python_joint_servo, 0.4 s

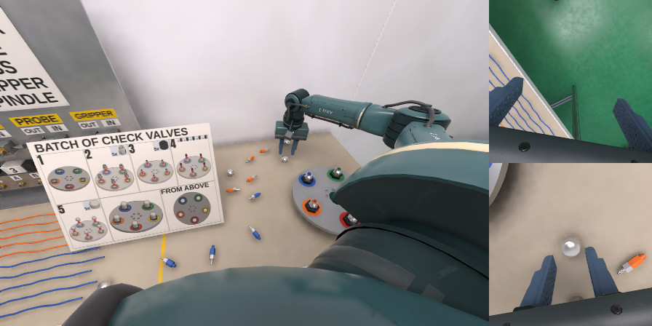R joints 57 68 -66 77 -100 81 -133, 459 -494 54, 0 0 -100, 65 76 0, 36. L joints 102 107 -78 132 -76 110 -129, 237 424 265, 0 0 -100, -42 91 0, 110. Torso joints 453. Base. Head -34 45. Camera 97 -46 533, 59 -40 -70, -56 -83 0
right.servo_j([0.992, 1.195, -1.145, 1.347, -1.739, 1.414, -2.317])
right.gripper.move(0.036)
left.servo_j([1.780, 1.875, -1.357, 2.296, -1.333, 1.917, -2.249])
left.gripper.move(0.110)
torso.move(0.453)
base.move(0.000, 0.000, 0.000)
head.move(-0.599, 0.780)

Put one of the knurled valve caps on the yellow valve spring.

right.servo_j([0.976, 1.186, -1.149, 1.333, -1.745, 1.386, -2.329])
